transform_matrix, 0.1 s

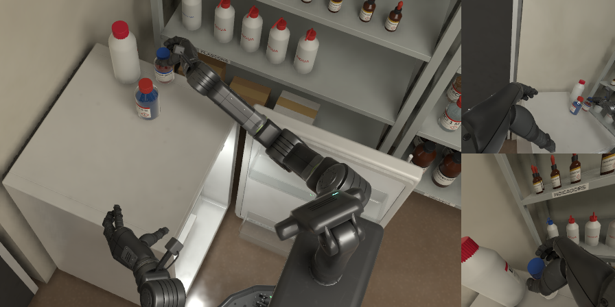R 639 -535 970, 81 3 -58, 4 -100 0, 52, tips 15 15 124, 21 82 125, 4 82 125, -12 84 122, -27 86 109. L 410 30 1170, 17 -76 -62, -98 -7 -19, 96, tips 15 12 123, 21 -106 124, 4 -106 125, -13 -107 122, -28 -104 102. Camera 89 436 2445, 14 -45 -88, -92 -39 5
right matrix: 0.578 0.044 0.815 0.639 0.027 -0.999 0.035 -0.535 0.815 0.001 -0.579 0.970; gripper: 0.052; thumb: 0.015 0.015 0.124; index: 0.021 0.082 0.125; middle: 0.004 0.082 0.125; ring: -0.012 0.084 0.122; little: -0.027 0.086 0.109
left matrix: -0.100 -0.980 0.173 0.410 -0.643 -0.069 -0.763 0.030 0.759 -0.187 -0.623 1.170; gripper: 0.096; thumb: 0.015 0.012 0.123; index: 0.021 -0.106 0.124; middle: 0.004 -0.106 0.125; ring: -0.013 -0.107 0.122; little: -0.028 -0.104 0.102

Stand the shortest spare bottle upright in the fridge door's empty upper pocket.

right matrix: 0.578 0.043 0.815 0.639 0.026 -0.999 0.035 -0.535 0.815 0.001 -0.579 0.970; gripper: 0.046; thumb: 0.015 0.019 0.124; index: 0.021 0.076 0.125; middle: 0.004 0.075 0.125; ring: -0.012 0.076 0.122; little: -0.027 0.077 0.109
left matrix: -0.100 -0.980 0.173 0.411 -0.642 -0.069 -0.763 0.030 0.760 -0.188 -0.622 1.170
